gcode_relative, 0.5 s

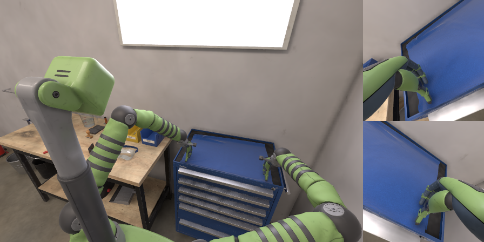R 686 -496 985, -8 0 -100, 100 0 -8, 33, tips 15 17 147, 23 65 144, 6 65 144. L 685 2 986, -8 0 -100, -100 0 8, 33, tips 15 -17 147, 23 -65 143, 6 -65 143. Camera -174 -262 1761, 83 29 -48, 33 -94 -1

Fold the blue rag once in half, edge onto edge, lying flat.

T1 G91 G1 X-1.6 Y0.8 Z-4.2 A0.0 B0.0 C0.0 S14.8
T1 M100 (thumb) 0.8 17.7 0.0
T1 M100 (index) -1.0 -9.9 -3.2
T1 M100 (middle) 0.0 -5.9 -2.3
T2 G91 G1 X-1.1 Y-0.3 Z-4.3 A0.0 B0.0 C0.0 S14.6
T2 M100 (thumb) 1.7 -18.0 1.0
T2 M100 (index) -1.0 9.6 -2.1
T2 M100 (middle) 0.0 5.5 -1.1
